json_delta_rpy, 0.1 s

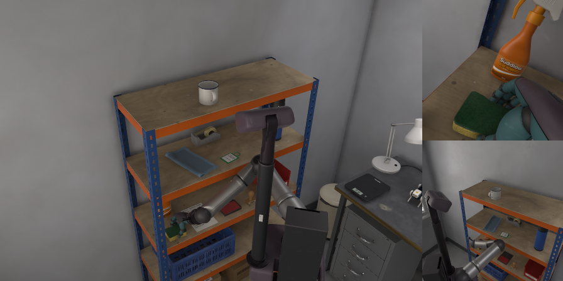R 192 582 24, -13 30 -94, 70 70 12, 52, tips 16 11 125, 21 78 126, 4 78 125, -13 75 122, -28 75 109. Camera -1062 102 1429, 81 19 -55, 23 -97 0

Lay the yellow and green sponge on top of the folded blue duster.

{"arm": {"grip": 0.37, "thumb": {"thumb_x": 0.3, "thumb_y": 1.2, "thumb_z": -0.9}}}
